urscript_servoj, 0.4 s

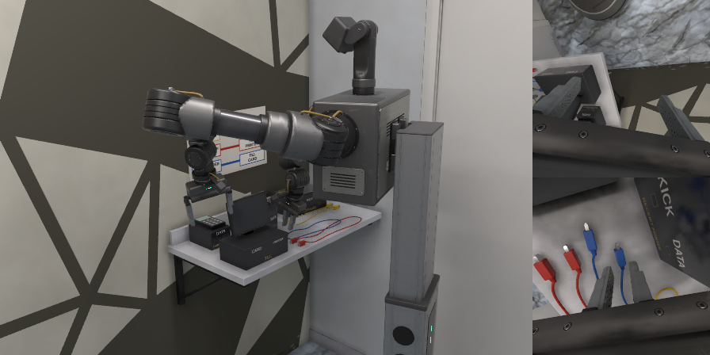R joints 81 40 -126 114 -53 -37 -92, 442 -310 52, 25 -8 -97, 91 -32 26, 24. L joints 110 42 -117 126 -57 3 134, 444 214 266, 5 -24 -97, 63 76 -15, 110. Torso joints 894. Base. Camera -385 1411 784, 45 -85 -27, -89 -46 -3
servoj([1.4185, 0.7021, -2.1908, 1.9853, -0.9199, -0.6412, -1.6127]) # right
rq_move(201) # right
servoj([1.9196, 0.7295, -2.0446, 2.2019, -0.9861, 0.0566, 2.3371]) # left
rq_move(0) # left
set_torso([0.894])
set_base([0.000, 0.000, 0.0000])

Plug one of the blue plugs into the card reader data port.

servoj([1.3711, 0.6853, -2.1878, 1.9254, -0.8755, -0.6482, -1.6499]) # right
rq_move(209) # right
servoj([1.9196, 0.7309, -2.0449, 2.2023, -0.9860, 0.0564, 2.3360]) # left
set_base([0.000, 0.000, 0.0003])
